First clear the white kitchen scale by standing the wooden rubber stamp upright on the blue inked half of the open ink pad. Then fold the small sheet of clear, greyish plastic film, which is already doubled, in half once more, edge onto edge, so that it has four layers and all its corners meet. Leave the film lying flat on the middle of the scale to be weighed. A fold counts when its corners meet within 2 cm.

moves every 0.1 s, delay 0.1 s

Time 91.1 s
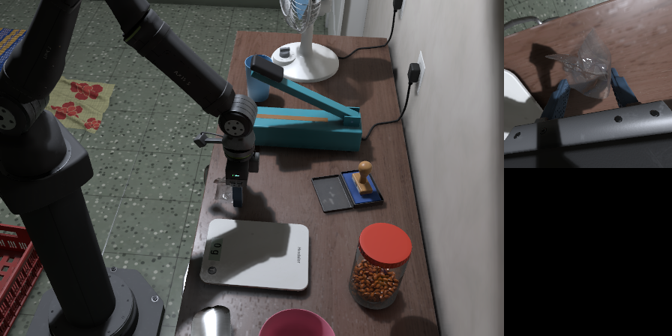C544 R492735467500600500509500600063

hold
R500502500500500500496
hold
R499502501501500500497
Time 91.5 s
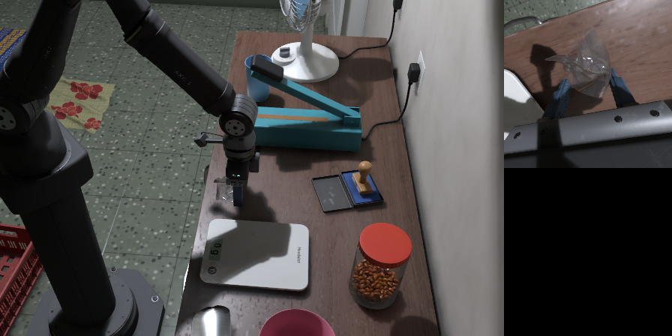C544 R492735467500600499509501600059

hold
hold
R500502500
R500502500500500500496
hold
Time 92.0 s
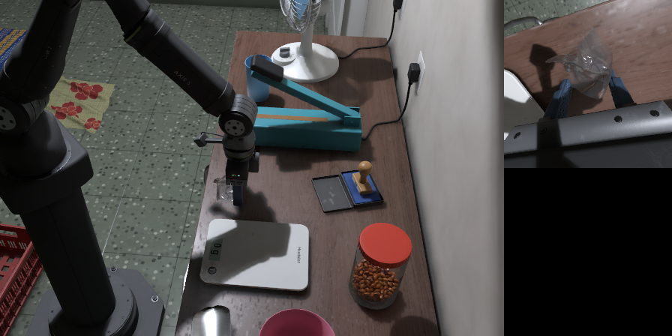C544 R492735467500600500509500600056

R500502501501500500497
R500502500501500500500
hold
hold
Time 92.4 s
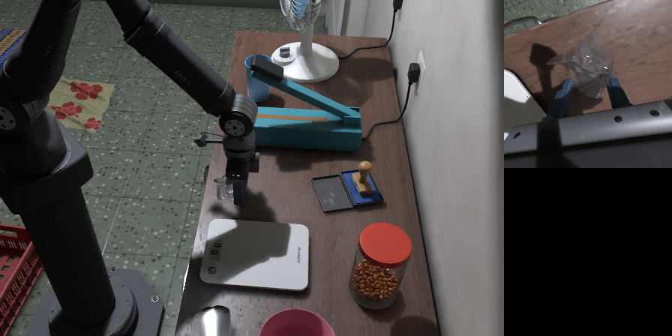C544 R492735467500600500509500600049

hold
hold
R499502501500500500497
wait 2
R500502500501500500500
R500502500501500500497
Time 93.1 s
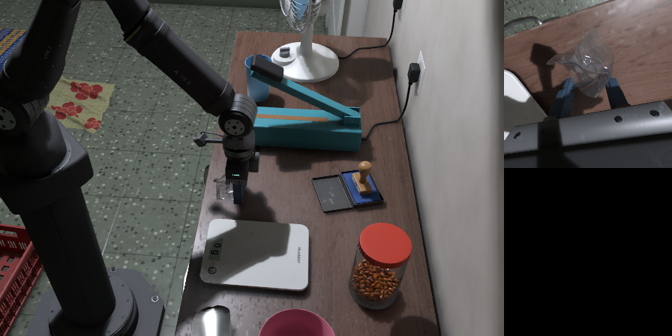C544 R492735467500600499509501600046

hold
R500502500501500500497
hold
hold
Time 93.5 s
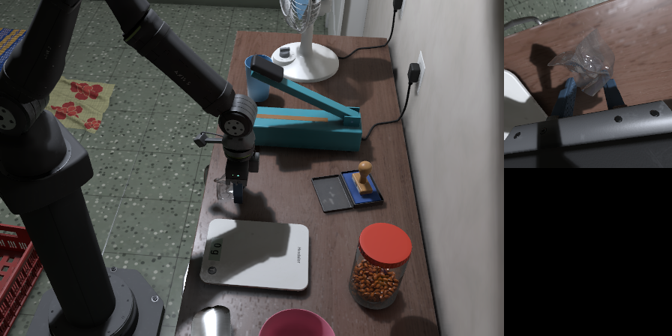C544 R492735467500600500509500600041

hold
R500502501500500500497
hold
R500502501500500500497
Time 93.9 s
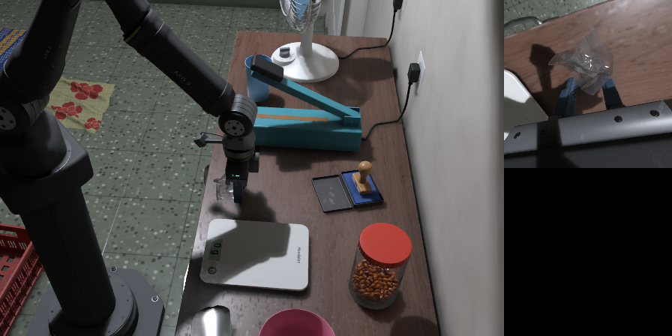C544 R492735467500600499509501600038

hold
hold
hold
R499502500501500500497
hold
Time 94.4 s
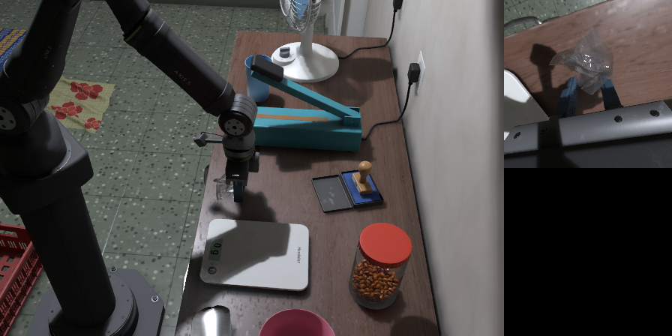C544 R492735467500600499509501600035

R500502500501500500497
hold
hold
hold
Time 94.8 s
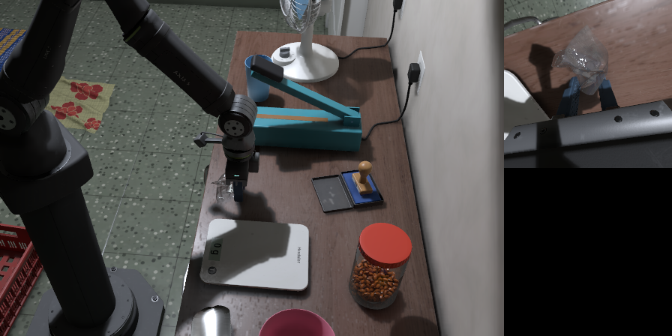C544 R492735467500600500509500600029

R500502500500500500497
R500500500
R500499501500500500497
R500498501
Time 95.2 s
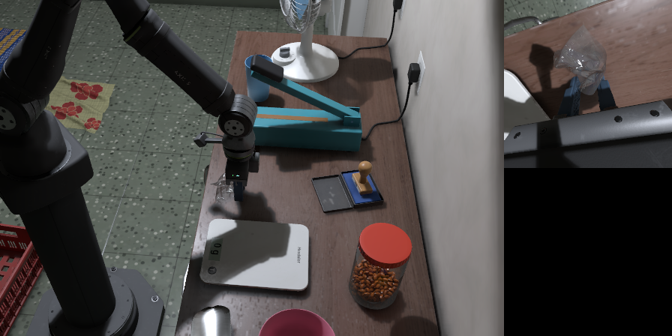C544 R492734467500600500509500600023

R500497500500500500497
R500497500
R500498500500500500497
R500499500
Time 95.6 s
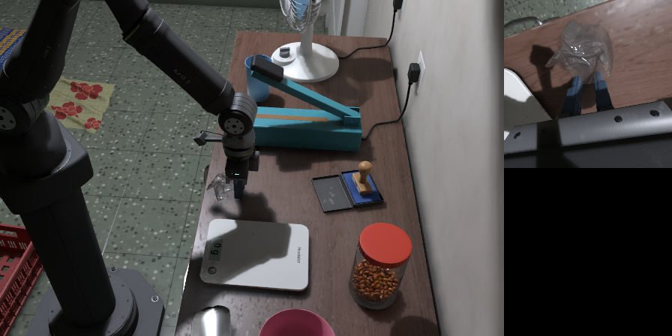C544 R492733468500600500509500600017

R500500500500500500497
R500500500
R500499500500500500497
hold
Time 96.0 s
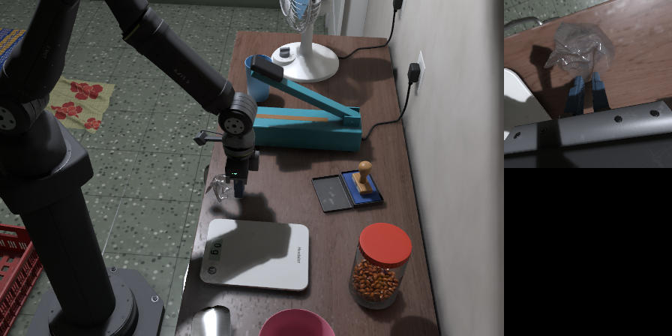C544 R492733468500600500509500600011

R500500500500500500497
hold
R500500500
hold
